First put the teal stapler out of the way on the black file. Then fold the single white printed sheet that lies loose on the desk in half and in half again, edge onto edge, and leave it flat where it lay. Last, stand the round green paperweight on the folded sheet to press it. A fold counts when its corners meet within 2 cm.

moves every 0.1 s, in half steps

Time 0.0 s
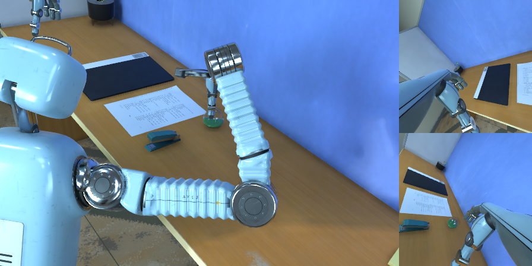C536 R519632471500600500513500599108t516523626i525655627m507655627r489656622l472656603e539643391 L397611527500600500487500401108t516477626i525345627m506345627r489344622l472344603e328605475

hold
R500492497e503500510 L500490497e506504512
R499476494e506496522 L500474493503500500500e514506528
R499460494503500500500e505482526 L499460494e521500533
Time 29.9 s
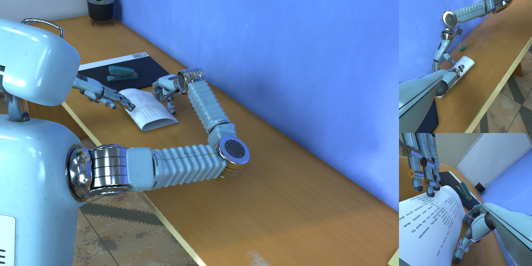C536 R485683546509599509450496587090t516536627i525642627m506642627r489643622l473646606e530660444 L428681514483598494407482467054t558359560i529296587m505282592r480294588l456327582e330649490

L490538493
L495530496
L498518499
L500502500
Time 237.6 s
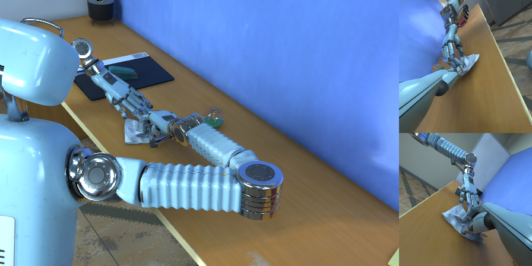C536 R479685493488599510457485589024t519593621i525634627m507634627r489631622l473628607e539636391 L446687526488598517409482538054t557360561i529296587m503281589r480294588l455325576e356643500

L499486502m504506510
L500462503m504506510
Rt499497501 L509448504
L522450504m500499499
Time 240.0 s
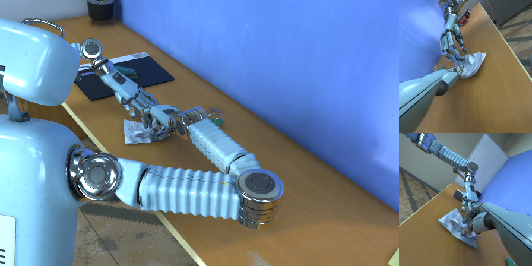C536 R479678491488599511457485589026t518591622i525634627m507632627r489631622l473627607e539638387 L454687527488598516409482539054t557360561i530296587m505282591r480294588l455325576e363642501

R510484470 Lm501505509
hold
R500500500 Li500501503
Lm501504507
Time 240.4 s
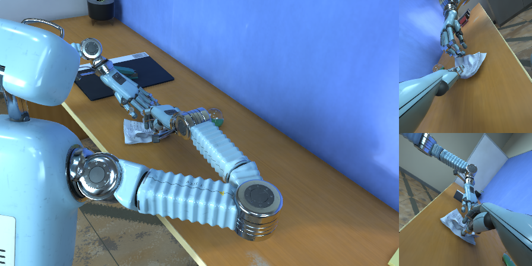C536 R480676487488599511457485589026t518591622i525634627m507632627r489631622l473627607e538641383 L453687527488598517409483539054t557360561i530296587m505282592r480294588l455325576e363643501

R500500500 L500500500500500500500i499501503
hold
hold
Li499500500m501502503
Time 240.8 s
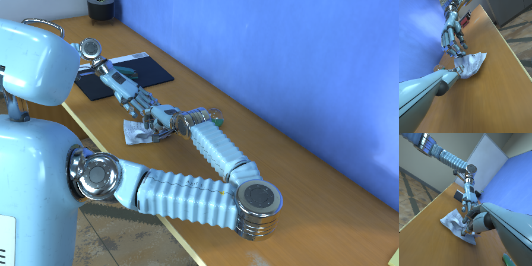C536 R480676487488599511457485589026t518591622i525634627m507632627r489631622l473627607e538641383 L454687527490598516409484539052t557360561i529297590m505284595r480294588l455325576e363643501

Li499500499m501502502
hold
R508492479 L497506500502500507500i499500499m501501501
R519482451 L496510499504500511500i499500499
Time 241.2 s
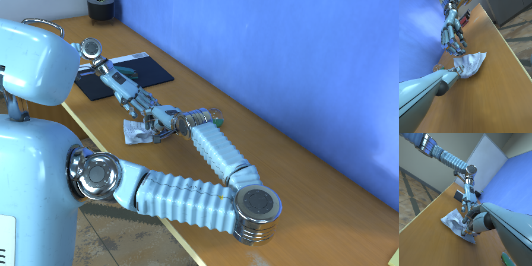C536 R482674484488599511457485589026t518591622i525634627m507632627r489631622l473627607e538643381 L453687527488598517409482539053t557360561i529296587m505283592r480294588l455325576e363643501

R521480441 L496510499504500511500
R520484450
R511490468 L497512500i500500501
R505496486
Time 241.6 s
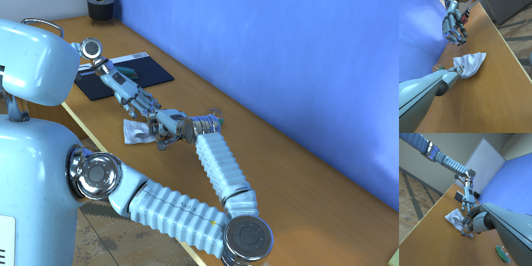C536 R485671474488599511457485589026t518591622i525634627m507632627r489631622l473627607e533651369 L453687527487598517410481538054t557360561i529295586m504282591r480294588l455325576e363642501

Li500501502
Lm502503506
Li500501502
hold
Li500501503
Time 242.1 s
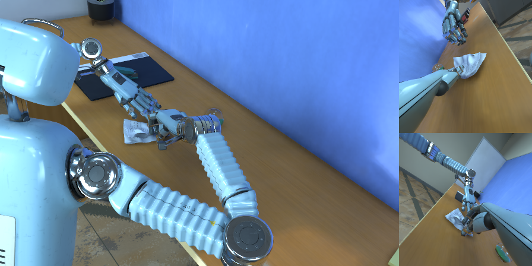C536 R485671474488599511457485589026t518591622i525634627m507632627r489631622l473627607e533651369 L453687527487598517409482538054t557360561i529295586m504281590r480294588l455325576e363642501

L498506499i500502503
L498490499m502504507
L498474499
L497462500
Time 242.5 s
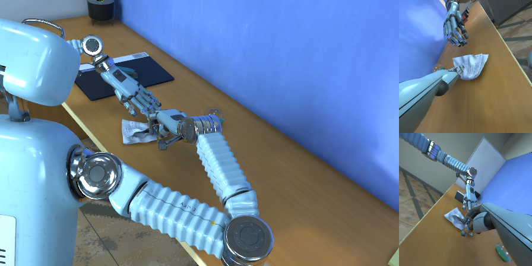C536 R485671474488599511457485589026t518591622i525634627m507632627r489631622l473627607e533651369 L453684527485597518410479538052t557360561i529297589m506285597r480294588l455325576e364640501

L496456502i500499499m500499499
L488458503i500499498m499498495
L476462509m498498495
L452468521e475478497
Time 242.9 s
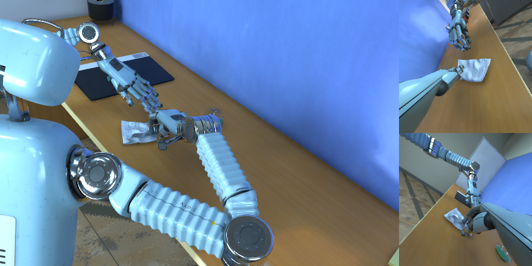C536 R485671474488599511457485589026t518591622i525634627m507632627r489631622l473627607e533651369 L449675529484597518410478538053t557360561i529296587m505283592r480294588l455325576e363636501

L432474532m499499498
L421474536
L425476534
L441480526
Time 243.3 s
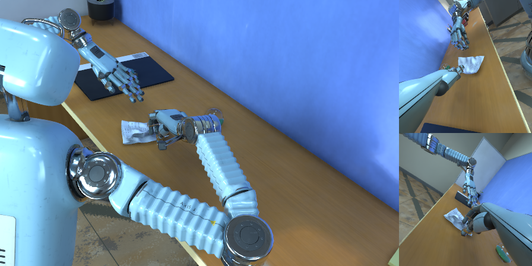C536 R485671474488599511457485589026t518591622i525634627m507632627r489631622l473627607e533651369 L433669536485597518410479538053t557360561i529296587m504283592r480294588l455325576e355633499

L458488516
L478494509
L495498504500500503500
L500500500
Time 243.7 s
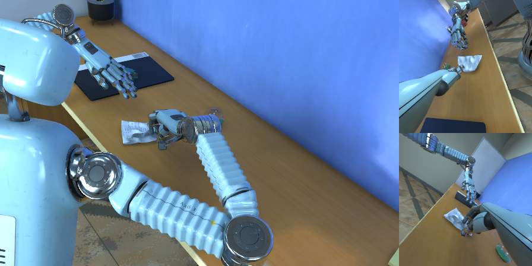C536 R485671474488599511457485589026t518591622i525634627m507632627r489631622l473627607e533651369 L429668538484597518410478539053t557360561i529296587m504283592r480294588l455325576e353633499

hold
hold
hold
L500498497
L500496497
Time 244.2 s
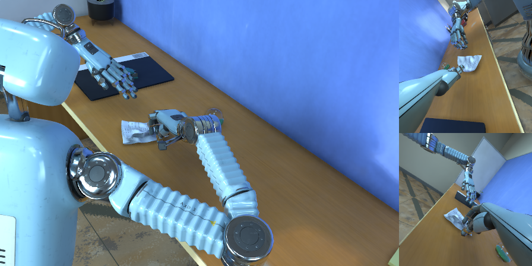C536 R485671474488599511457485589026t518591622i525634627m507632627r489631622l473627607e533651369 L429668538483597518411477539053t557360561i529296587m504283592r480294588l455325576e353632499

hold
hold
L504500495
L518502476
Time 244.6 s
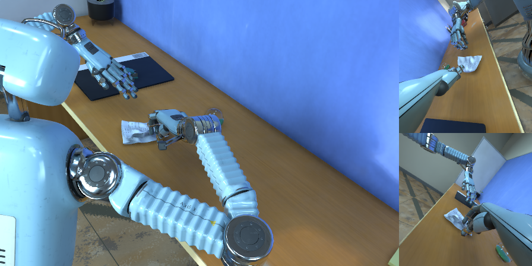C536 R485671474488599511457485589026t518591622i525634627m507632627r489631622l473627607e533651369 L430668537483597518410477538053t557360561i529296587m504283592r480294588l455325576e353632499

L533506455497500500500e496498499
L543506442e500496500
L549506437497500500500e504498501
L549508437497500500500
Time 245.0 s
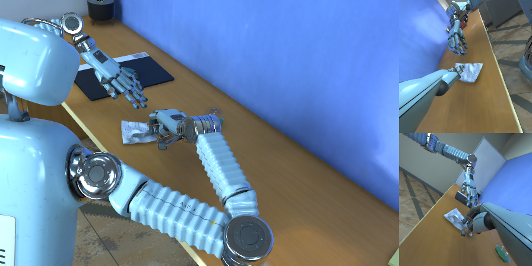C536 R485671474488599511457485589026t518591622i525634627m507632627r489631622l473627607e533651369 L439669524482597517411477539053t557360561i529296587m504283592r480294588l455325576e353632499

L544514443496500499500
L537518457
L530524470
L527528480
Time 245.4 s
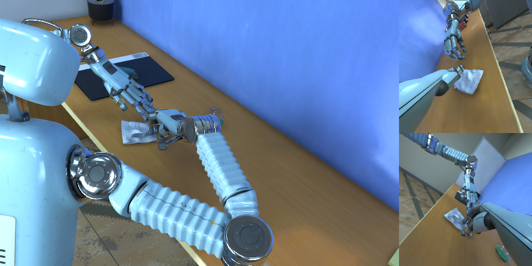C536 R485671474488599510457485589026t518591622i525634627m507632627r489631622l473627607e533651369 L447674515482597515411478539053t557360561i529296587m504283591r480294588l455325576e356634499

L524528485500500500500
L523526489
L521524495
L517526498
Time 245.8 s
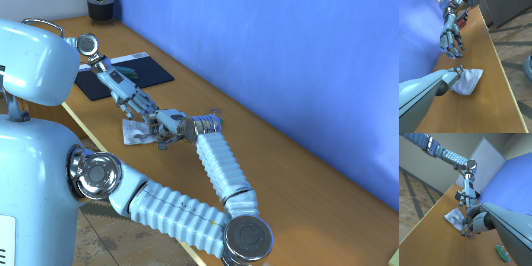C536 R485671474488599511457485589026t518591622i525634627m507632627r489631622l473627607e533651369 L452680514482597515411477539053t557360561i529296587m504283591r480294588l455325576e359636500

L512526497
L508526496
L504526498e500506500
L501524498
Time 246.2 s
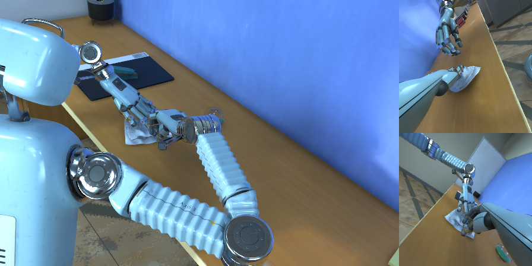C536 R485671474488599511457485589026t518591622i525634627m507632627r489631622l473627607e533651369 L454685513483597515410478539054t557360561i529296586m504282590r480294588l455325576e360639500

L498522499
L497518500i500500501m501500502
L497512500m501502504
Lm501503506
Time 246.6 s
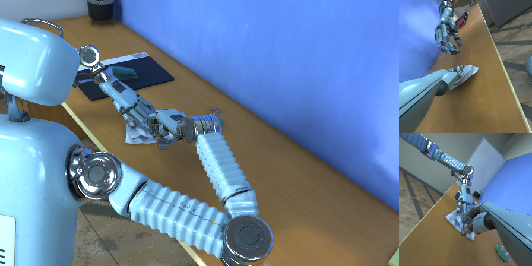C536 R485671474488599511457485589026t518591622i525634627m507632627r489631622l473627607e533651369 L454687513485598514410481539056t557360561i529295585m505280587r480294588l455325576e359641500

Li501502503m500504507
L498508503m500504507
L496508519i501502503m500504508
L493508537m500505509
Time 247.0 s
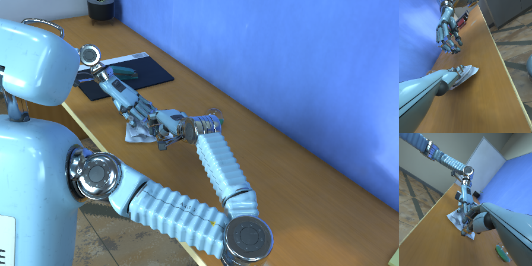C536 R485671474488599511457485589026t518591622i525634627m507632627r489631622l473627607e533651369 L454687516486598514410481539055t557360561i529295586m506280588r480294588l455325576e360641500

L491508546
L490508547m498506510
L489508549i500501503m498506510
L489508549
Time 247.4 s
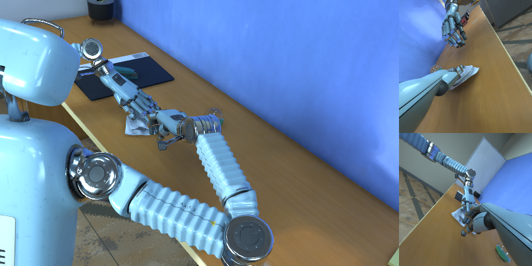C536 R485671474488599511457485589026t518591622i525634627m507632627r489631622l473627607e533651369 L453687525486598514410482540055t557360561i530295587m506281589r480294588l455325576e363643501

L490508550m497507510
L491508548m497507511
L491508543
L491508536i499501501
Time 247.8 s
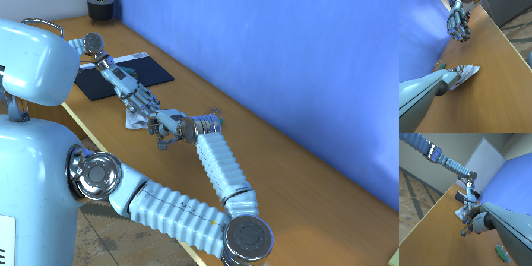C536 R485671474488599511457485589026t518591622i525634627m507632627r489631622l473627607e533651369 L451687535486598514410482540054t557360561i530296588m505282590r480294588l455325576e368643501

L492508524m498506510
hold
Li500501500m498507511
hold
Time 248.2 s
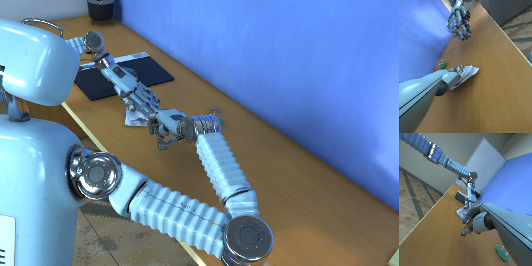C536 R485671474488599511457485589026t518591622i525634627m507632627r489631622l473627607e533651369 L451687536486598514410482540054t557360561i529297588m505282591r480294588l455325576e370642501

Lm497507511
L496508505
L495496506503496512500i500499500
L494480508m498507511e513466500
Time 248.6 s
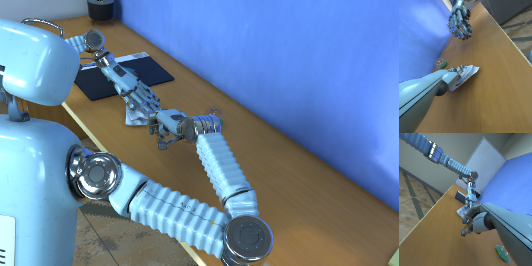C536 R485671474488599511457485589026t518591622i525634627m507632627r489631622l473627607e533651369 L451685537484598514410480539053t557360561i529296587m503284594r480294588l455325576e371642501

L495466506504498511500e513462500
L496456502
L500454497m501498498
L495452496500498503500m502495492
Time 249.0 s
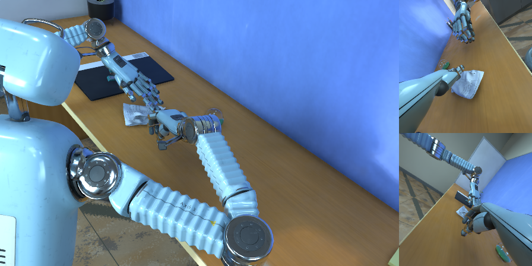C536 R485671474488599511457485589026t518591622i525634627m507632627r489631622l473627607e533651369 L450676537480597516411476538052t557360561i529296587m503287599r480294588l455325576e372635501

L476458492m502495491
L452466487i500500499
L430474483m500498497
L417484478m500499499e416494490
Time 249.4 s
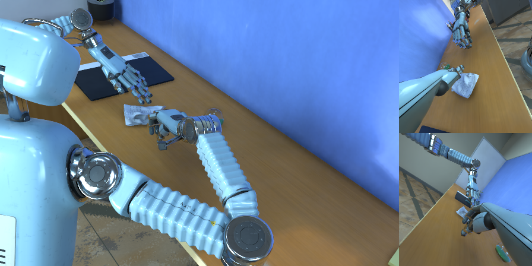C536 R485671474488599511457485589026t518591622i525634627m507632627r489631622l473627607e533651369 L439670535480597516411475537054t557360561i529296587m504282591r480294588l455325576e363632500

L411496476e408498484
L409506478e413504480
L424512481
L445508484
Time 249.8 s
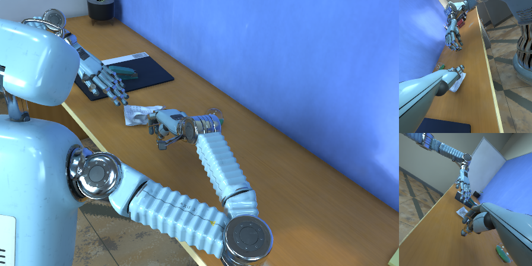C536 R485671474488599511457485589026t518591622i525634627m507632627r489631622l473627607e533651369 L421670530480597517410475537054t557360561i529296587m504282591r480294588l455325576e344632496

L470506490
R500500500
hold
hold
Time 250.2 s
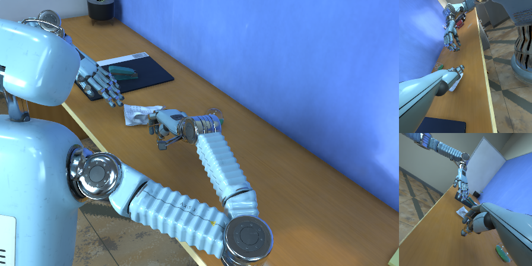C536 R485671474488599511457485589026t518591622i525634627m507632627r489631622l473627607e533651369 L419671530480597516411475537054t557360561i529296587m504282591r480294588l455325576e340633495

Rt499479506i500493500m500494500r500496500l500503500
Rt498450506i500505500m500506500r500508500l500515500
Rt499450505i500514500m500517499r500519500l500524499
Rt500456499i500520500m500524500r500525500l499523495
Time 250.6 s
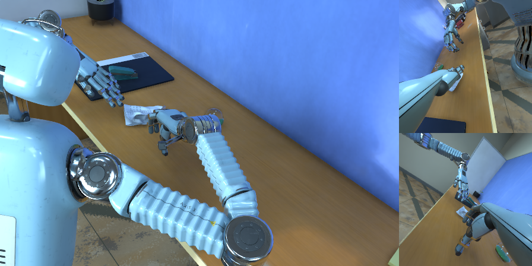C536 R485671474488599511457485589083t516543629i525642628m507643627r489644623l472649606e533651369 L419671530480597516411475537054t557360561i529296587m504282591r480294588l455325576e340633495

Rt500476498m500517500l500511496
Rt500485498i500508500l501500501
Ri500506500l501498502
Rt500496499i500504500l500500501
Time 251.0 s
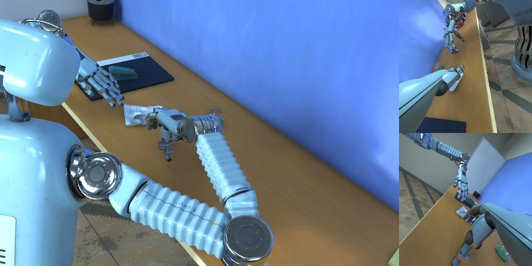C536 R485671474488599511457485589108t516524627i525654628m507655628r489656623l473654605e533651369 L419671530480597516411475537054t557360561i529296587m504282591r480294588l455325576e340633495

Rl500502498
hold
R500498500 L501502498
R501492508498496499500l499503498 L515516494
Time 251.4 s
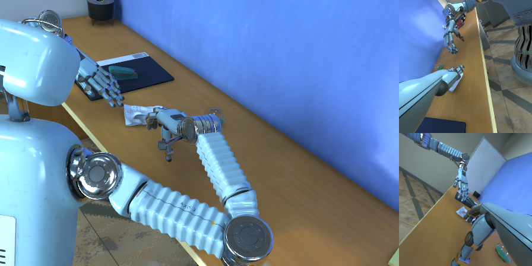C536 R485671474488599510457485589108t516522626i525655627m507655628r489656623l473653606e533651369 L419672529480597516411475537054t557360561i529296587m504282591r480294588l455325576e340633495

R504486518498492496500 L528530489
R504482525496490495500 L531538488
R504476528495488494500 L527538487
R504474528493488492500 L516536492
